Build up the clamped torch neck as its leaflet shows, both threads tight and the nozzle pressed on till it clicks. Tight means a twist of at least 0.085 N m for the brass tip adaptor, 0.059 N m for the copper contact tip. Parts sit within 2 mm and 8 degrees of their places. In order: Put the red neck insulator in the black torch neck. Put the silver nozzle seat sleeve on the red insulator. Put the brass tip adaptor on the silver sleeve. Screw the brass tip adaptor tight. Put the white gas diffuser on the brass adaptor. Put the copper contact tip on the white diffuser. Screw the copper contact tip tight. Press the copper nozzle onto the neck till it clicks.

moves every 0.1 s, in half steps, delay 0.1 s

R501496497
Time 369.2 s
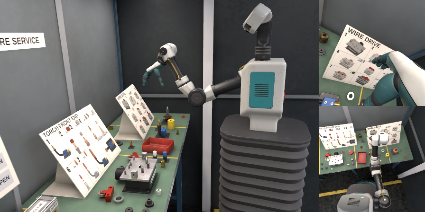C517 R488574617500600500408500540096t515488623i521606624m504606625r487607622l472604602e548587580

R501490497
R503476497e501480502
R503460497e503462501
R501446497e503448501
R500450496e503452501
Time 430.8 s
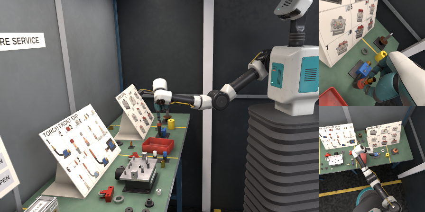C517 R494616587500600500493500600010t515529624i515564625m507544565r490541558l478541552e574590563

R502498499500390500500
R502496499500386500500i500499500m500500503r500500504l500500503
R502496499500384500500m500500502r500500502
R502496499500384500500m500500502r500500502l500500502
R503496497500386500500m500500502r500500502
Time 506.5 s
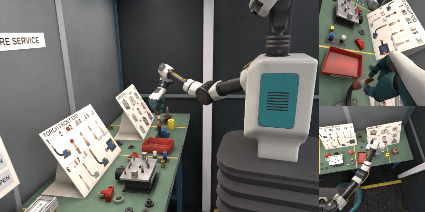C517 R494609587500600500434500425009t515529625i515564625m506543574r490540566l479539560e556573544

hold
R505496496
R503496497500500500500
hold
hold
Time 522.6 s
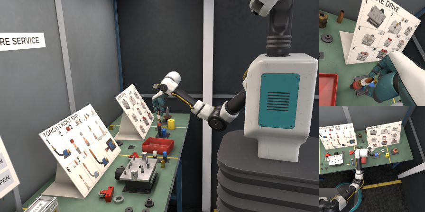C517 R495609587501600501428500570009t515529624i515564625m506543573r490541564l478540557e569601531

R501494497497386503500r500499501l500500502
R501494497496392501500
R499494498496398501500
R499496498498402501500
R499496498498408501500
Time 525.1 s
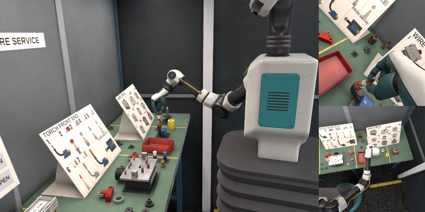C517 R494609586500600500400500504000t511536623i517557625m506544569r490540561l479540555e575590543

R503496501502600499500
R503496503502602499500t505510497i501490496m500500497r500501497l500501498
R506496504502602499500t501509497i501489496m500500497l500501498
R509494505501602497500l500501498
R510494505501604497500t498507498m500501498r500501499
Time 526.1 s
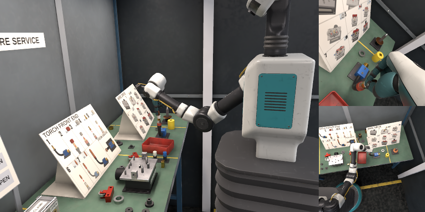C517 R492609587498600500514500599000t518541623i517551623m506545563r490542556l478542551e549598519

Ri501492497r499501499
hold
Rt499510497i501492497r500501500
hold
Rt499508497i501494497m500500501r500500501
R517494495t498501499i499502500m500501503r500498503l501499503
R518494497501498504500t497493500i498510501m500498508r500499505l501497505
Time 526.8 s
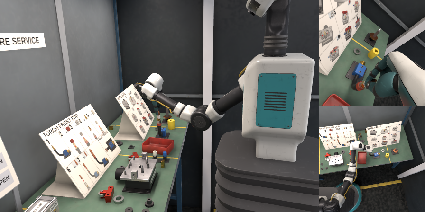C517 R493609587499600500523500597000t518540623i518551624m506545563r490543556l478542551e546596518

R520496496504494516500t497490501i497513502m500499507r500499506l500498504
R523496498506492526500i496514502m500500506r500499504
R513498495506488532500t499494501i497509501m500500505r500500502l500500502
R503500497506486532500t500498500i499503500r500500502
R499502498504486533500i500499500m500500502r500500502
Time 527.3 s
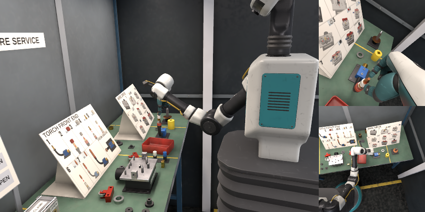C517 R496609587479598504517500598010t515530624i515566626m506544573r490541563l478539557e556602519

R501502497504488533500m500500501r500500502l501500502
R505498496504488533500r500500502
R507498497502488533500
R510498498503486535500r500499501l500500501
R507500497501486536500
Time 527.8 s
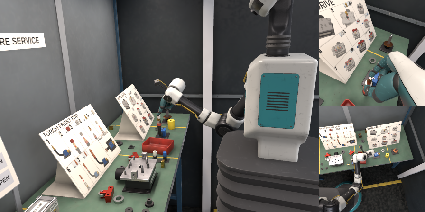C517 R495609587452588503506500600009t515530624i515564626m506544575r490541566l479539559e574609523

R506500498501488534500
R504500499500488532500
R504500499501488534500
R504502499499488535500
R504502499497488536500
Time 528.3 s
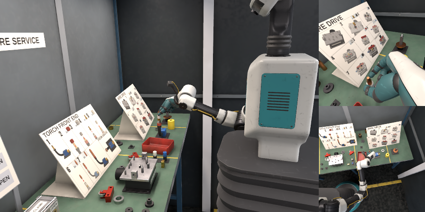C517 R496610587428569497495500600009t515530624i515564626m506544575r490540566l478539559e597608529

R504500499498490527500
R502498499499494513500
hold
hold
hold
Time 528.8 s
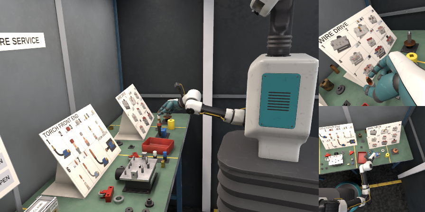C517 R496609587419557491489500599009t515530624i515564626m506544575r490540566l478539559e608604532

hold
R501498497
Rt500504501i501494500
hold
Rt500504500i501494500
R499498496500502500500t500506500i501494500
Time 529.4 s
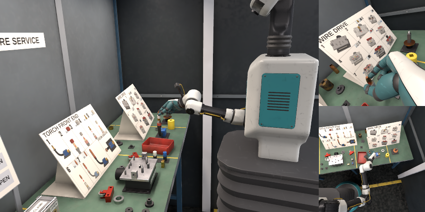C517 R496610587419557491490500599005t515532625i516560626m506544575r490540566l478539559e608604532

Rt500506500i500499500
R499496496t500503500
Rt501511495i502484494m500500498r500500499l501500499
Rt502523490i505472488m500500497r500500497l501500497
R499498498500508500500t504532484i507464481m500500497
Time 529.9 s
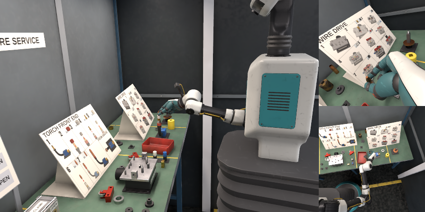C517 R496610587419558492490500600000t515536625i516559626m506544574r490540566l479539559e608605532

R500496494500520500500m500500497r500500497
R499496492502530499500m500500497r500500497l501500498
R499496492503536501500m500500497l501501498
R499498492501538502500m500500497r500500497l500500498
R499498492500538500500m500500497r500500497l500500498
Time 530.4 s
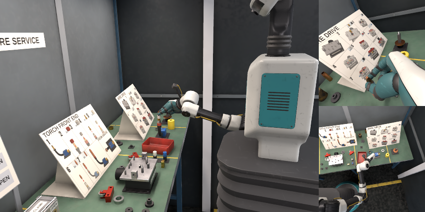C517 R496610587418557507509500600000t514537624i516557626m507544569r490540561l479539555e600611524

R498498494500538500500
R498498494502536499500t506530485m500500497r500501497l500501498
R498498494502538499500
R498498494500538500500
R498498494500538500500t507530485m500501498r500501499l500501499
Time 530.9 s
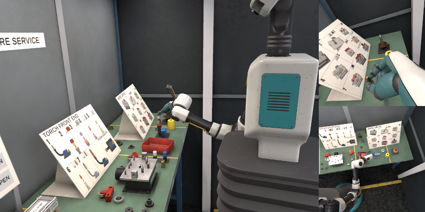C517 R496610586425557533540500592000t513538624i517557626m507544565r490540558l479540552e584618511

R498498494500538500500
R498498494500538500500
R499498496502536499500t508529486m500500499r499501499l500501499
R499498496502536499500
R499498496500538500500
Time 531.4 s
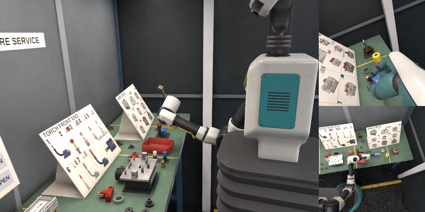C517 R495610586439557555567500574000t512538623i517557626m507545563r490541557l478541551e569617503

R499498496500530500500
R502498499499516498500t510528487i506465481r500501500
hold
R504498500
hold
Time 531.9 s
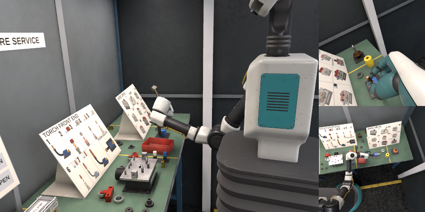C517 R495610586451558566581500559000t512539622i517558626m507545563r490542556l478542551e560613501

Rt509521491i504472487
R503498501502500499500t503508498i501491497
R501498502t499500499i500502500
Rt499498499i500504500
R501500502500496500500t500496500i500506500
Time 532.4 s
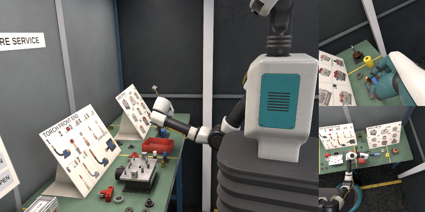C517 R495609585452558566581500559000t512537623i517558626m507545563r490543556l478542551e560613501

R501500502500484500500t502493501i499507499m500499505r500499502l500498503
R503498503500472500500t504492501i499504499m500499504r500498506
R507496502500466500500t503495501i499501499m500499508r500499505l501498506
R506496500501464502500t502499501i499499500m500500505r500499503l501500504
R504496499501462502500t500502501r500500502l501500502
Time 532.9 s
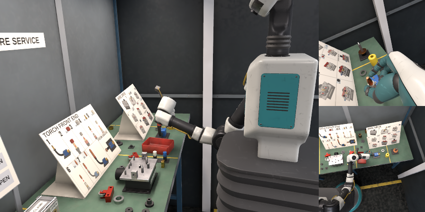C517 R495610587442558558571500571011t514528624i516565625m507544567r490541561l478540554e567616503

R503496501500462500500t500502500m500500502r500500502l500500502
R503496503500464500500m500500502r500500502
R503496503500464500500r500500502
R503496501500462500500m499500502r500500502l500500501
R503496501500462500500r500500502
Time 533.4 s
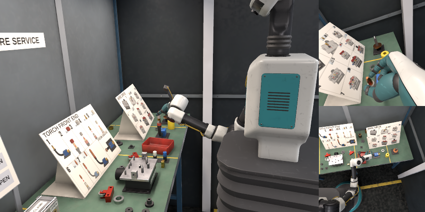C517 R495610587426557536544500590009t515530624i515564626m507543572r490541564l478540558e582618510

R503496501500464500500l501500501
R503496503500464500500m500500501
R501496502500464500500
R501496502500462500500l500499501
R501496502500462500500
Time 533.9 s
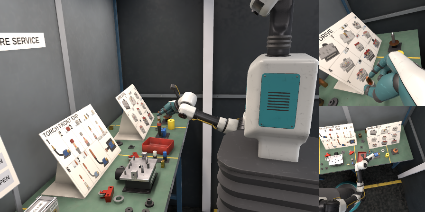C517 R495610587419557510513500599009t515530624i515564626m506543574r490541566l479540559e598613522

R501496504500466500500
R501496502500478500500
hold
hold
hold
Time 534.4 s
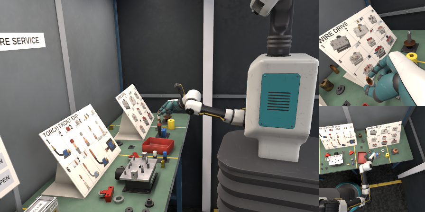C517 R496610587418557491490500599009t515530624i515564626m506543574r490541566l479539560e608605532

hold
hold
hold
R498498501
hold
hold
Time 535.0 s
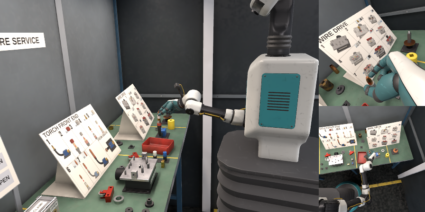C517 R496610587419557492490500599009t515530624i515564626m506543574r490541566l479539560e608605532

hold
Rt500504500i500495500
hold
Rt500504500i501494500
Rt500504500i501494500
R499498498500502500500t500499500i501494500
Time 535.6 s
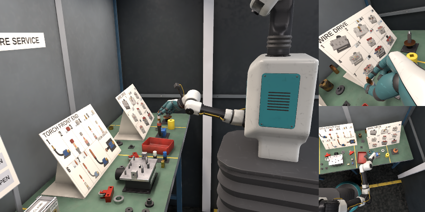C517 R495610587419557492490500599004t515533624i516559626m506543574r490541566l479539560e607605532

Rt501500500i500496500
Rt501513496i502487495m500500499r500500499l500501499
R499498496500502500500t502526490i504477488m500500497r500500497l501500497
R500498494500516500500t504534484i507469482
R499496492502528499500i506470483m500500497r500500497l501501497
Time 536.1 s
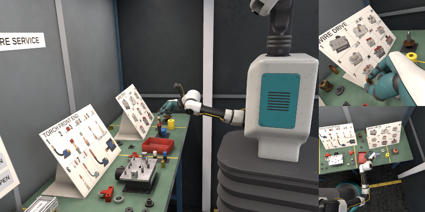C517 R495610587418557492491500600000t515534624i517555626m506543573r490541565l479539559e607605531

R501494491502538499500m500500497r500500497l501501497
R501496491500540500500m500500497
R499496492501542502500i507469483m500500497r500500497l500500498
R502496493500542500500
R500496494500542500500t506529486m500500497r500501497l500500498
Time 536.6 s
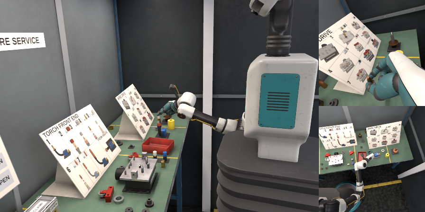C517 R495610587420557517522500598000t513537623i516556626m506544568r490541560l479540555e594615518

R500498494502542499500
R502498493502540499500t507529487i507468482m500500497r500501498l500501498
R503496492502542499500
R502496493500542500500m500501498r500501498
R502496493500542500500
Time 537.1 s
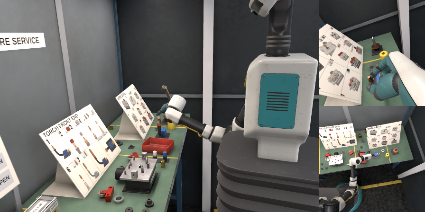C517 R494610586431557544554500584000t513537623i516556626m506544565r490542557l478541552e576618506

R503496490500542500500
R503494490502540499500t506529486m500501499r499501500l500501499
R506494489502526499500
hold
R509494490
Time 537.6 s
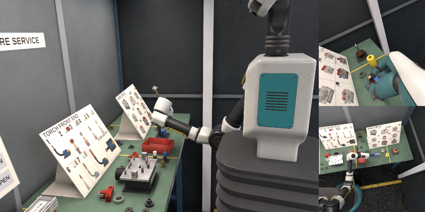C517 R494610587449557564578500562000t516539623i517553624m506545563r490543556l478542551e562614502

hold
hold
Rt502515494i503485493
Rt500501500i500499500
R509492490t500498500i499502500
R508492493500498500500t499496500i497503500
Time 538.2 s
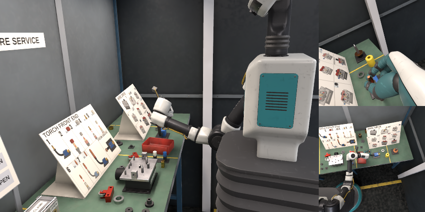C517 R494610587450557565579500561000t517537624i519555626m506546563r490543556l478542551e562614501

Rt499495499i499506499m500499503r500499502l500499501
R501498497500496500500t498495500i498507499m500500504r500500504l501497503
R501498502500484500500t498495500i497507499m500499507r500499504l500499504
R501498504500470500500t499498501i498503501m500500504r501497504l501499503
R506496504500462500500m500498505r500498504l501500506
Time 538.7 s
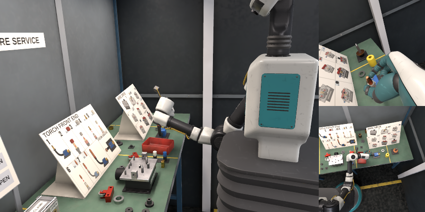C517 R495610586445557561574500567010t515529624i515564625m506545569r490542560l478540554e564615501

R507496502500460500500m500499504r500498504
R505494502500458500500t500501500r500500502
R504496500500458500500m500500502r500500502l500500501
R503496501500460500500m500500502
R503496501500460500500r500500502
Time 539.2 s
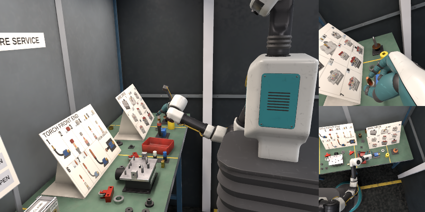C517 R495610587427558538546500589009t515529624i515564626m506543573r490540565l479539559e579618508

R501496504500458500500
R503496503500458500500
R503496503500458500500
R501496504500460500500
R500496504500460500500
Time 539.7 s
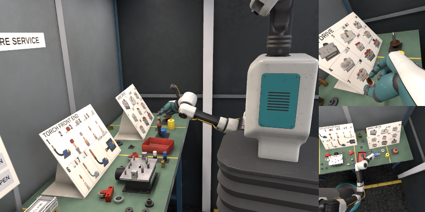C517 R495610587419558509511500599009t515530624i515564626m507543575r490540566l479539559e597613521

R501496504500462500500
R501496502500476500500
hold
hold
R499496498500500500500
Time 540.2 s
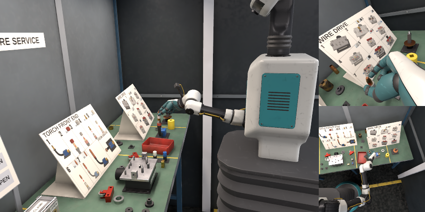C517 R495610587419557492490500599009t515530624i515564626m507543575r490540566l479539559e607605532

hold
hold
R501498497t500505500i501493500
hold
R499498496i501493500
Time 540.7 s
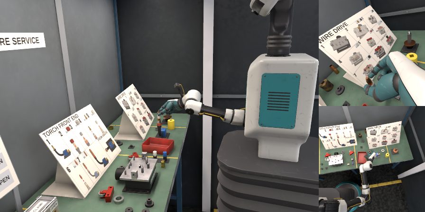C517 R496610587419557492490500599005t515532624i515561626m507543575r490540566l479539559e608605532

R499498496500502500500t500504500i501493500
Rt500506498i501492497m500500499
Rt502518493i504480491m500500497r500501498l500500498
Rt503529487i506470483r500500497
R499496496500502500500t504531485i505468481m500500497l501500497
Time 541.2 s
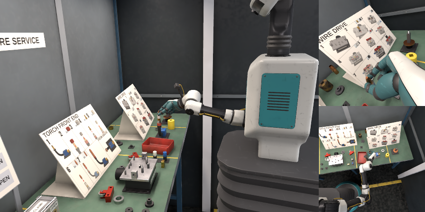C517 R496610587419557492491500600000t516535624i520556626m507543573r490540565l479539558e607605532

R500494496500514500500t504531485i503468482m500500497r500500497
R502496495500526500500m500500497r500500497l501501498
R503496492502534499500i506469483m500500497r500500497l500500498
R502496493502536499500m500500497r500500497l500500498
R502498493500538500500t506527488i506471485m500500497r500500497l500500498
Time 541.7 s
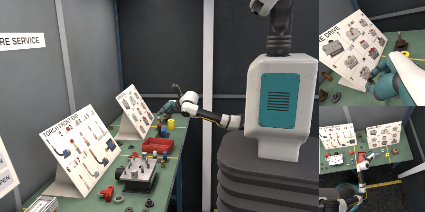C517 R495610587418557507509500600000t514537623i516556626m507543568r490540561l479540555e601610525

R502498493500538500500t506525490i505472486m500500497l500501498
R502498495500538500500t507526488i506470484m500500497r500501498l500501498
R502498495500538500500t508529487i506467482r500501498l500501498
R502498495502538499500m500501498
R502498495502538499500t509529487i506468482r499501499l500501499
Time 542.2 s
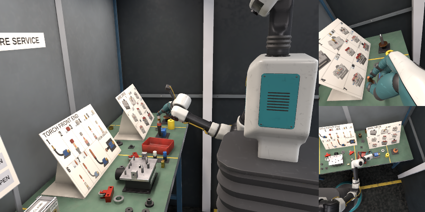C517 R495610586425557532540501592000t513537623i517555626m507544564r490541557l478541552e585617512

R503496492502538499500t508529486m500501499
R503496492500538500500
R505496490500538500500r500502499
R504494488500538500500
R505494485500538500500i506473485
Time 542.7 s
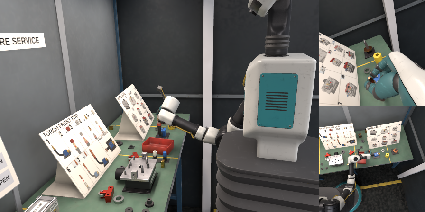C517 R494610587439557555567500574000t517538623i517552624m507545563r490542556l478542551e570617504

R505494485500536500500
R506494487500524500500
hold
R508494488500502500500
hold
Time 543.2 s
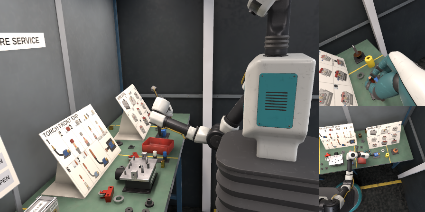C517 R494610587452557566581500559000t517538623i517552624m507545563r490543556l478542551e560613501

hold
Rt502515495i503485494
Rt500499500i500499500
R508494488500498500500t500498500i499502500
Rt499496499i498503499
Rt499491500i498510499m500500502r500499502l500499501
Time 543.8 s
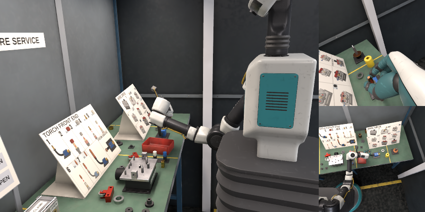C517 R495610587452557566581500559000t518535624i517556626m507545563r490543556l478542551e560613501

Rt498485500i498515498m500497504r500497503l501497503
Rt498487501i498515499m500499507r500498506l500499504
R498494501500498500500t498494501i499508501m500500504r500499504l500499503
R500476500t499500501i500501501m500501506r500500503l500501504
R503452497m500500505r500500502l501499504
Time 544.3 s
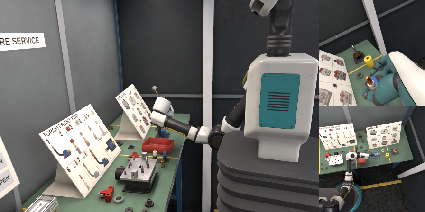C517 R495610586451557566580500560023t515520624i515573624m507543569r490540561l478540555e561613501

R511424489r500500502l501499504
R524414478r500500502
R549436459r500500502
R570470442r500500502
R581496434r500500502
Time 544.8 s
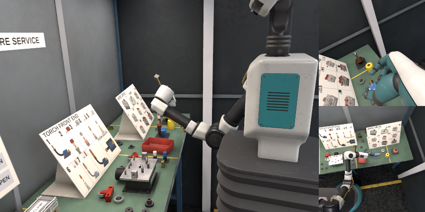C517 R500594582451557565580500560020t515522625i515571625m507543574r490540564l479539559e559613501

R575508438
R552522456
R527526476
R507518491
hold
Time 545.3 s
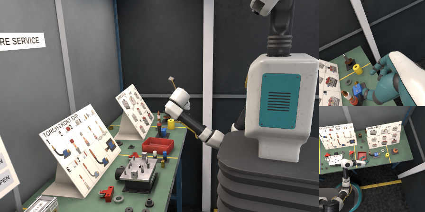C517 R515598570451557565580500560020t515522625i515571625m507543574r490540566l479539559e571620492

R499500498
hold
hold
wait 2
R499496496
hold
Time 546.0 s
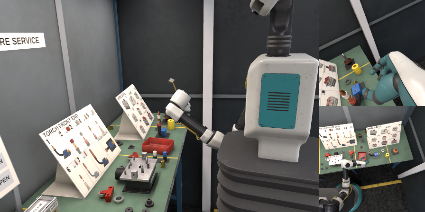C517 R515599570451557566580500560020t515522625i515571625m507543574r490540566l479539559e572621491

hold
R501496497
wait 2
B500499501
B499496505
B498493510
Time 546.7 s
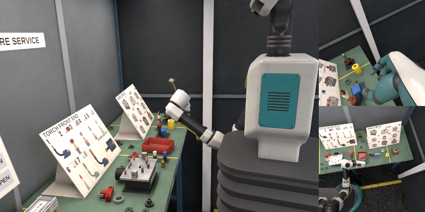C517 R515599570451557565580500560020t515522625i515571625m507543574r490540566l479539559e572620491

B496489516
B495484522
B494479528
B494476532
B493473537
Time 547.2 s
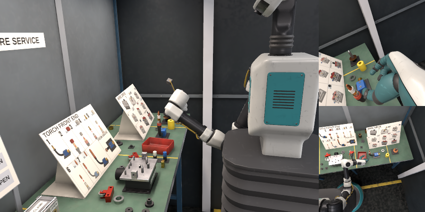C517 R510599571446557562575500566020t515522625i515571625m507543574r490540566l479539559e573620496

B492469542
B491467546
B490463551
B490460555
B489458557
